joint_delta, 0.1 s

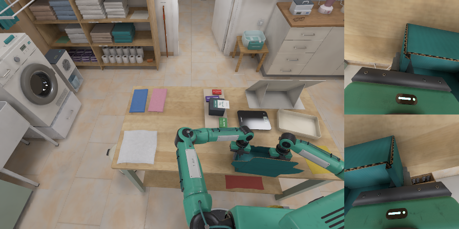R joints 54 48 -68 108 82 -100 65, 463 -231 902, -32 4 -95, -12 -99 0, 10. L joints 81 14 -103 88 101 -85 67, 490 -2 908, -36 8 -93, -12 -99 -4, 11. Torso joints 702. Base. Camera 53 326 1988, 58 8 -81, 7 -100 -5

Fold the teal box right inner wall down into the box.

R498498501493505502504497 L502491493495502484498496
